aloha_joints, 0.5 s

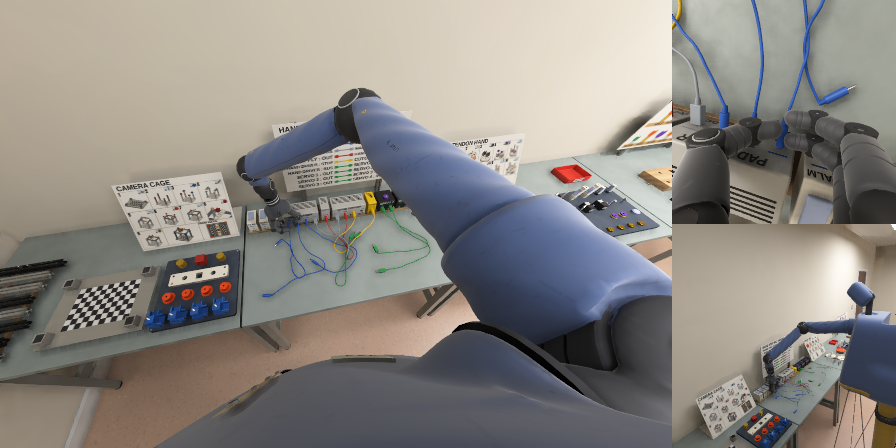R joints 86 -2 -124 68 -69 8 65, 790 67 40, -6 -19 -98, -14 97 -18, 2, tips 0 -14 159, 15 10 160, -15 11 160. Torso joints 871. Base. Head -12 52. Camera 131 -18 879, 60 -13 -79, -21 -98 0
[1.504, -0.039, -2.164, 1.190, -1.199, 0.142, 1.133, 0.01, 0.000, -0.014, 0.159, 0.015, 0.010, 0.160, -0.015, 0.011, 0.160, 0.871, 0.000, 0.000, 0.000, -0.208, 0.907]

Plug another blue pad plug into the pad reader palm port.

[1.505, -0.044, -2.166, 1.168, -1.200, 0.149, 1.117, 0.00, 0.000, 0.000, 0.150, 0.015, -0.001, 0.153, -0.015, -0.001, 0.154, 0.871, 0.000, 0.000, 0.000, -0.208, 0.907]
